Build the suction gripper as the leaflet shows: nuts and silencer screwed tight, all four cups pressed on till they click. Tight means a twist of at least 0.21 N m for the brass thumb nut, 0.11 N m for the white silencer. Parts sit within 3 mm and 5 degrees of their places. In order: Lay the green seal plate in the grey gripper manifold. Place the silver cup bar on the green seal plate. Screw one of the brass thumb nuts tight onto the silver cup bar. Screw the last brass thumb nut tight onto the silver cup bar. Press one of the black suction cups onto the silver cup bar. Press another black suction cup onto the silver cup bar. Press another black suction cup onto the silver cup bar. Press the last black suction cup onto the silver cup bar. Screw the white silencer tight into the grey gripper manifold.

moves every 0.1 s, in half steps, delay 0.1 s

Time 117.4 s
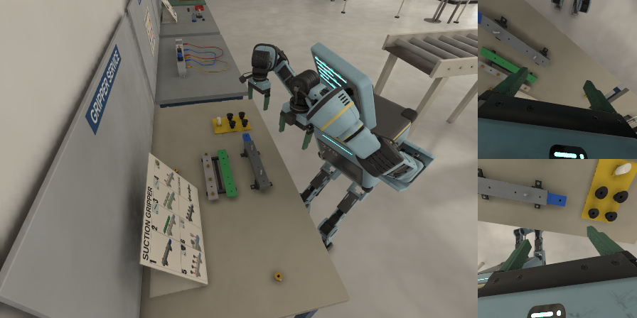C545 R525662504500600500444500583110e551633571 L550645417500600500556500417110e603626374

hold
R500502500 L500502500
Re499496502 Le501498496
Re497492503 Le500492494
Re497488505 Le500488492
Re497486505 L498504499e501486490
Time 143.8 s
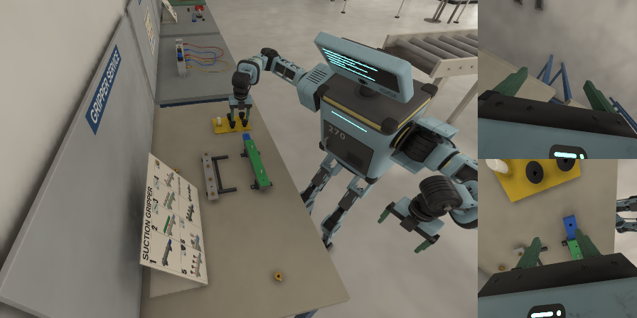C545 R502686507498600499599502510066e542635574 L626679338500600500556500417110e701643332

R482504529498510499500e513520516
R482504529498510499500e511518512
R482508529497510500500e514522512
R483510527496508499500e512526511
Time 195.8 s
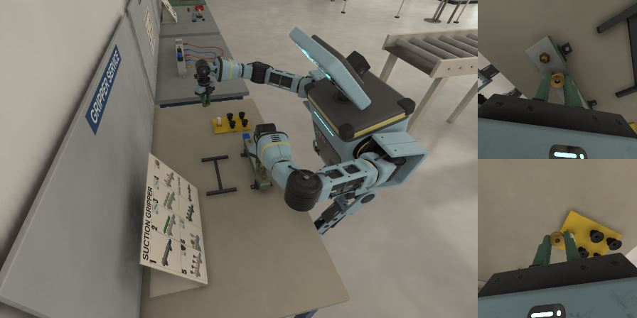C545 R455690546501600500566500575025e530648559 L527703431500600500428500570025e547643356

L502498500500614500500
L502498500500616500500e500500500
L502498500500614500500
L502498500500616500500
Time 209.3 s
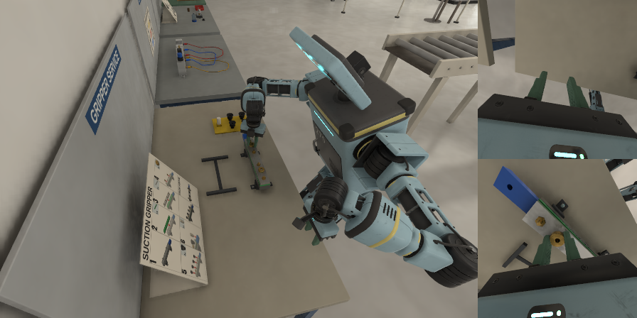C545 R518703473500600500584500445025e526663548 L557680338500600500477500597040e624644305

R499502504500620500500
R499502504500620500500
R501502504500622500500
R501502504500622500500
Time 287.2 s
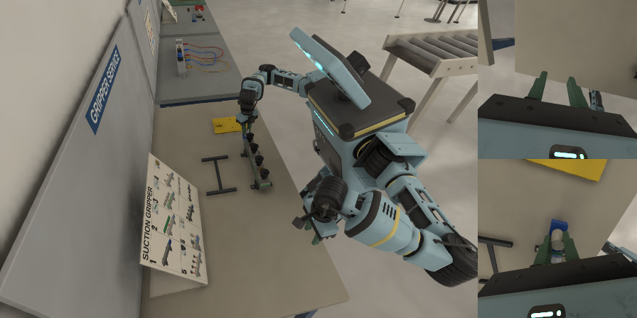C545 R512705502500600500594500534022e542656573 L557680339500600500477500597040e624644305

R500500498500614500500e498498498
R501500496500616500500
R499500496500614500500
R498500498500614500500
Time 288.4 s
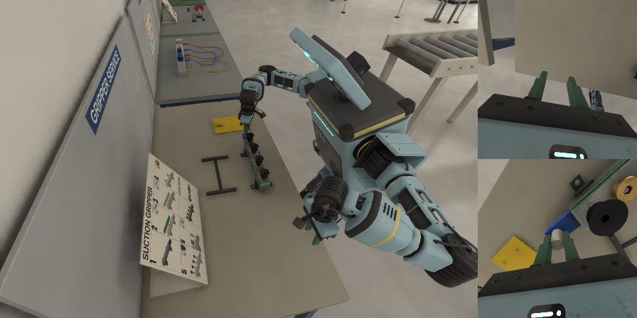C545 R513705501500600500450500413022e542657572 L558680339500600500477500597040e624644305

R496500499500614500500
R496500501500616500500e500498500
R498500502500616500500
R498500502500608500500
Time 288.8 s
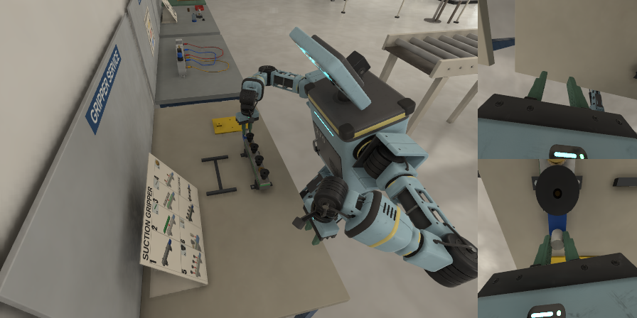C545 R512705501500600500402500479022e542657572 L558680338500600500477500597040e624644305

R498500502500568500500
R498500502500526500514
R500500502500504500510
hold
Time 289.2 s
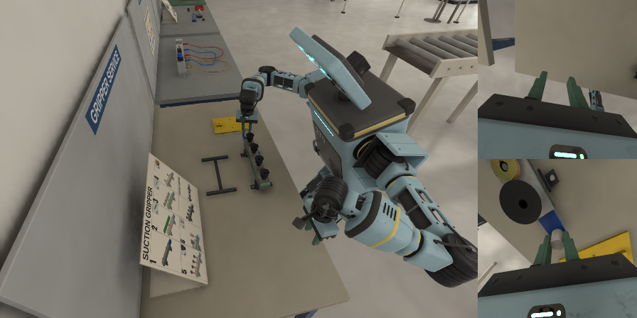C545 R512705501500600500401500510036e542658572 L557680339500600500477500597040e624644305

hold
hold
hold
R498500500500492500500
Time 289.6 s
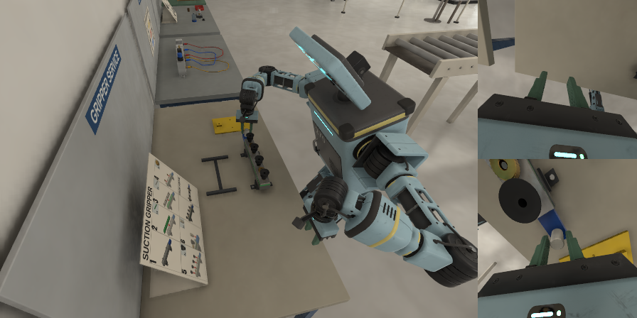C545 R512705501500600500400500509032e542658572 L557680339500600500477500597040e624644305

R498500500500454500500
R500500500500412500500
R500502500500390500500e500494500
R500500500500386500500
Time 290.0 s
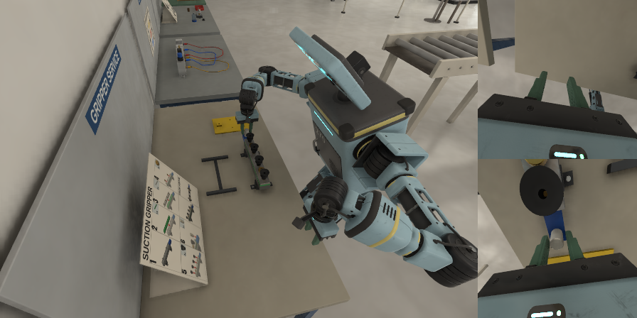C545 R512706501500600500410500457032e542657572 L557680339500600500477500597040e624644305

R500500500500386500500
R500500500500386500500
R500500500500384500500
R500500500500386500500e500492502
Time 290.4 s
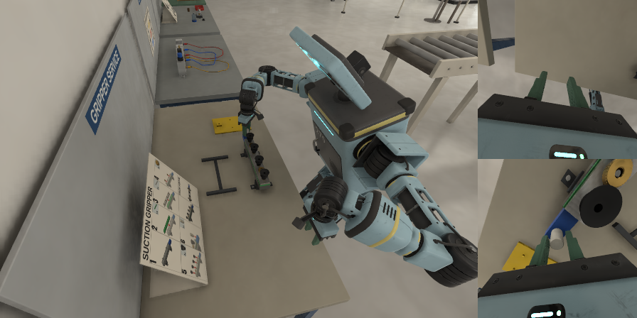C545 R512706501500600500483500401032e542657572 L557680339500600500477500597040e624644305

R500500500500386500500
R500498500500386500500
R500500500500386500500
R500500500500386500500
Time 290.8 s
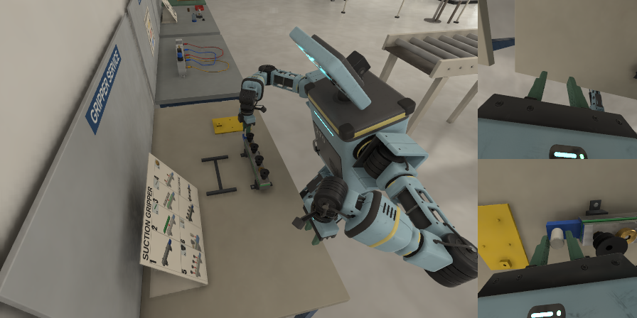C545 R512705501500600500553500415032e542657572 L557680339500600500477500597040e624644305

R500500500500384500500
R500500500500384500500e500492502
R500500500500386500500
R500500500500386500500
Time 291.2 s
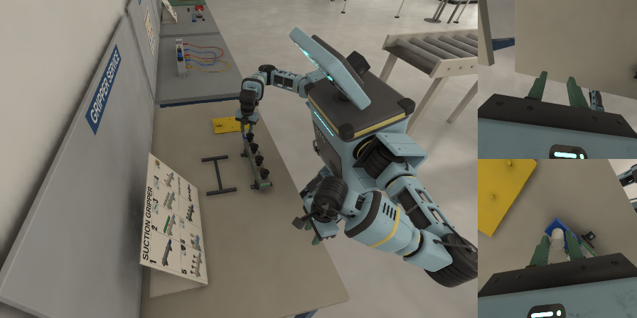C545 R512705501500600500600501495032e542656572 L557680339500600500477500597040e624644305

R500500500500386498500
R500500500500386498500
R500500500500388500500e500494500
R500500500500386500500
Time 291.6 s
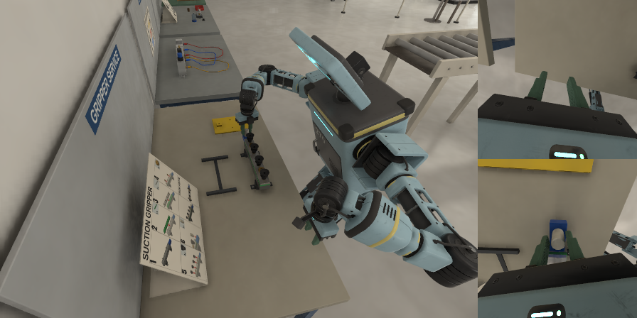C545 R512706501500600500578500563032e542656572 L557680339500600500477500597040e624644305

R500500500500384500500
R500500500500384500500
R500500500500386500500
R500500500500386498500e500494500
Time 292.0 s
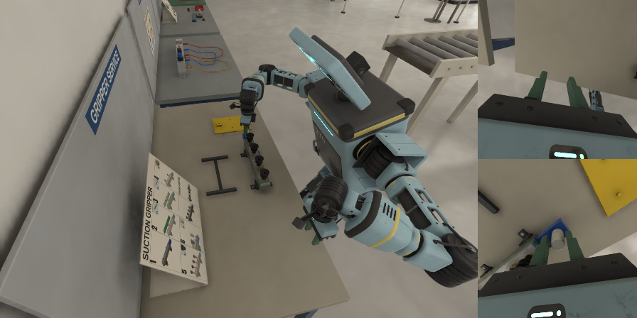C545 R512706502500600500493500600032e542656572 L557680339500600500477500597040e624644305

R500500500500386498500
R500500498500394500468
R502502498500432500500
R500498500500474500500
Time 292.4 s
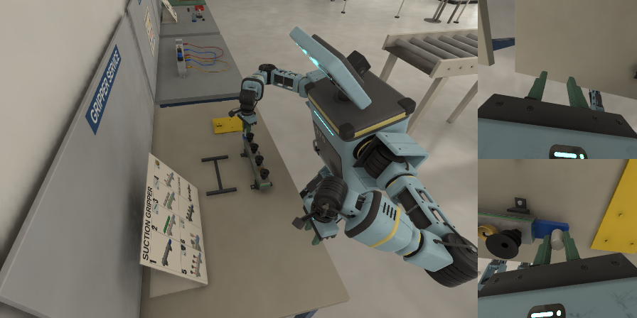C545 R512706501500600500438500578022e542655572 L557680339500600500477500597040e624644305

hold
hold
hold
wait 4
R500498500500548500500
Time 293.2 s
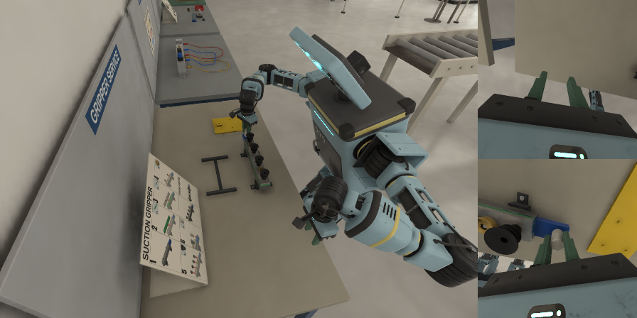C545 R512706501500600500436500577022e542655572 L557680339500600500477500597040e624644305

R500498500500594500500e500494502
R500498500500612500500
R500498500500614500500
R500498498500614500500
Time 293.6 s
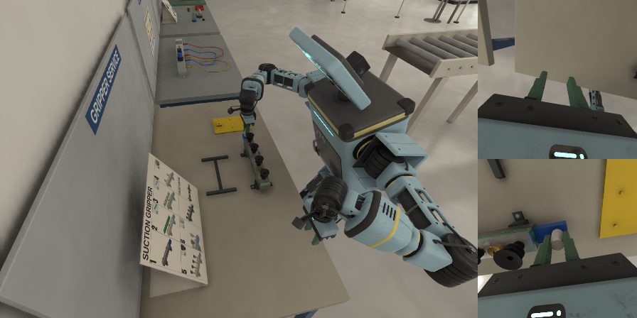C545 R512706502500600500496500600022e542655572 L557680339500600500477500597040e624644305

R500498498500614500500
R500498498500614500500
R500498498500616500500e500496500
R500498498500616500500
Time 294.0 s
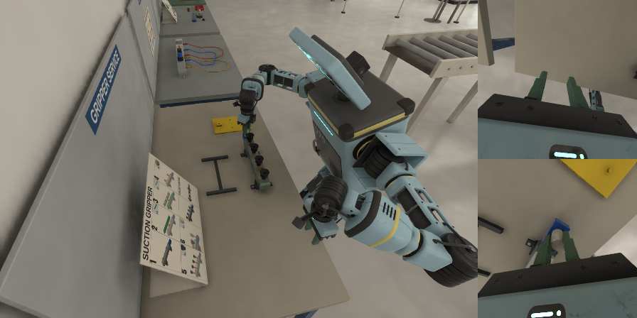C545 R512706502500600500579500561022e542656572 L557680339500600500477500597040e624644305

R500498498500614500500
R498498498502614500500
R498498498502614500500
R498498498500614500500e497500495
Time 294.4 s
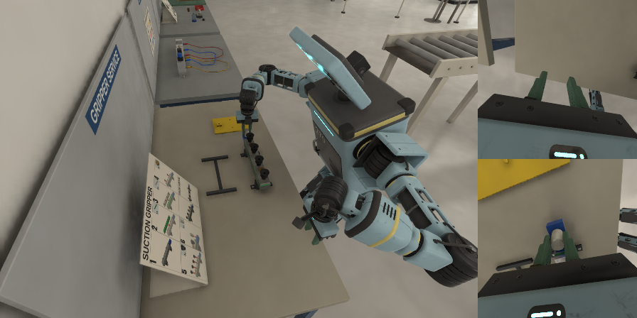C545 R512706502500600500600500492022e542656572 L557680339500600500477500597040e624644305

R498498498500614500500
R498498498500614500500
R497498497500614500500e497498497
R497498497500614500500
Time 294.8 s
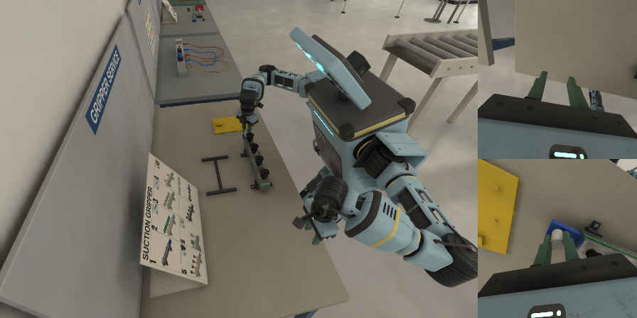C545 R513706502500600500560500420022e542657572 L557680339500600500477500597040e624644305

R497498497500614500500
R496498499500616500500
R496498499500616500500
R496498499500614500500e498496498
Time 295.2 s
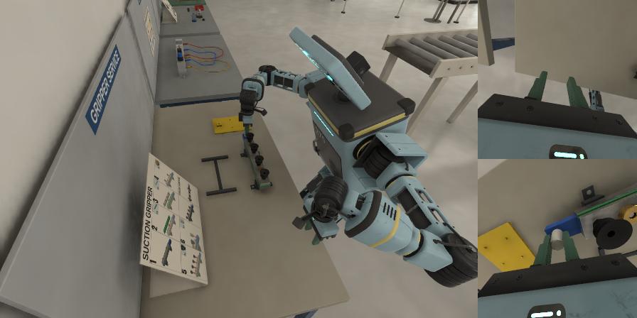C545 R513706501500600500470500405022e542658572 L558680339500600500477500597040e624644305

R496498499500614500500
R496498499500616500500
R496498499500616500500
R496498501500614500500
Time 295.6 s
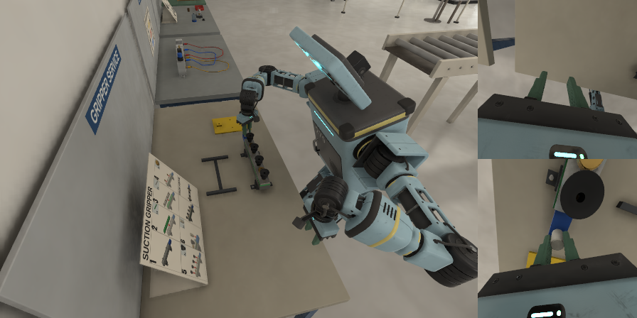C545 R512706501500600500414500450022e542658572 L557680339500600500477500597040e624644305

R498498502500608500500e498496498
R498498502500568500500
R498498500500526500515
R498498500500504500510
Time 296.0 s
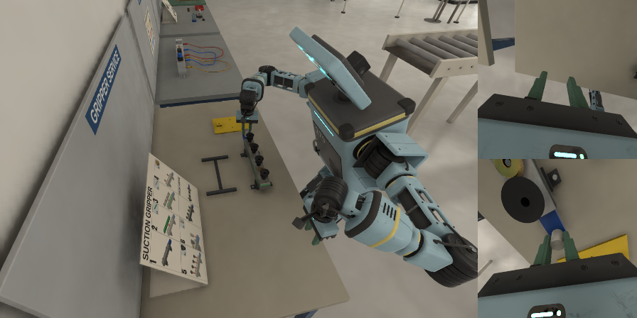C545 R512706501500600500400500510026e542657572 L557680339500600500477500597040e624644305

hold
hold
R500500502500492500500
R500500502500452500500
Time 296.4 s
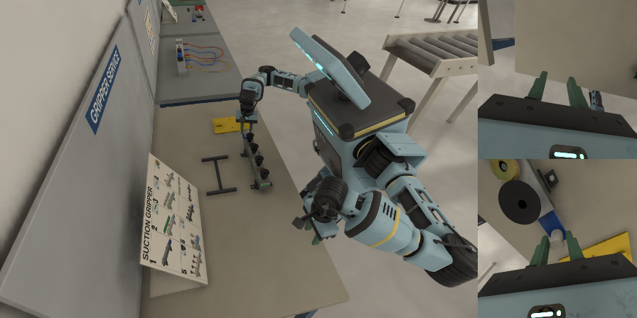C545 R512706501500600500400500509032e542657572 L557680339500600500477500597040e624644305

R502500500500408500500
R502500500500386500500
R500500500500382500500
R500500500500382500500e498492500
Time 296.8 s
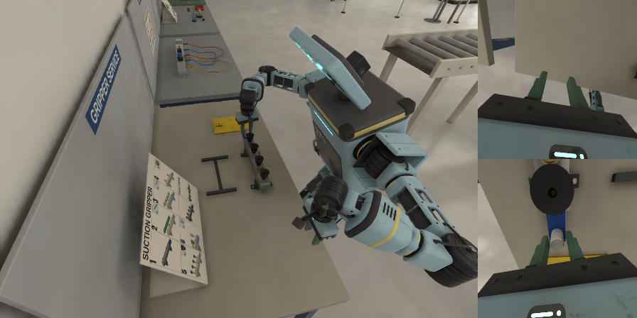C545 R512706501500600500416500446032e542658572 L557680339500600500477500597040e624644305

R500500500500382500500
R500498500500382500500
R500500500500382500500
R500500500500382500500
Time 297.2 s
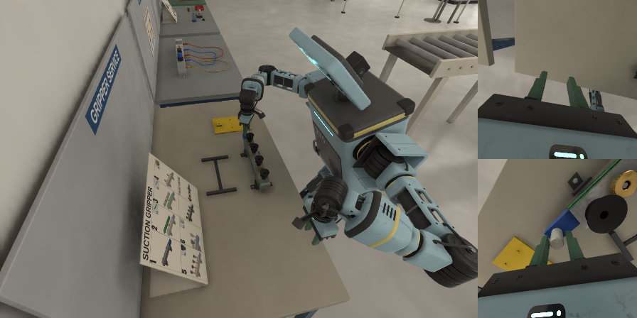C545 R512705501500600500488500401032e542657572 L557680339500600500477500597040e624644305

R500500500500382500500e500494500
R500500500500382500500
R500500500500382500500
R500500500500380500500
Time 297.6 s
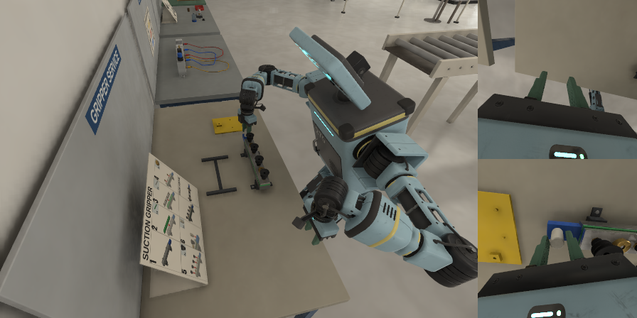C545 R512705501500600500568500427032e542656572 L557680339500600500477500597040e624644305

R498500500500382500500e500492502
R500500500500382500500
R500500500500382500500
R500500500500382500500
